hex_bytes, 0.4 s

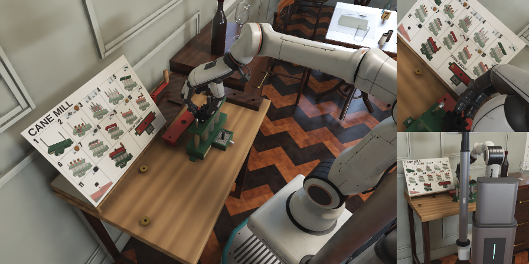R 18 606 680, -2 100 -2, -98 -2 19, 33, tips 22 41 175, 33 95 177, 9 97 177, -14 60 80, -31 60 72. Camera 792, 0 73 69, 100 0 0

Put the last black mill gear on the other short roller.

80280685880F822755DE4800800800800800800800800800800800800800800800
